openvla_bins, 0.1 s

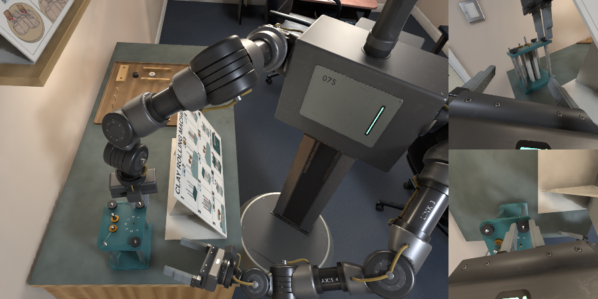R -231 144 835, -7 64 77, 98 -10 17, 25. L -123 277 800, -95 -28 14, 22 -31 92, 110. Base. Camera 920, 7 -64 -77

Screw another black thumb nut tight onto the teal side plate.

128 128 128 128 128 128 89 128 128 128 128 128 128 255 128 128 128
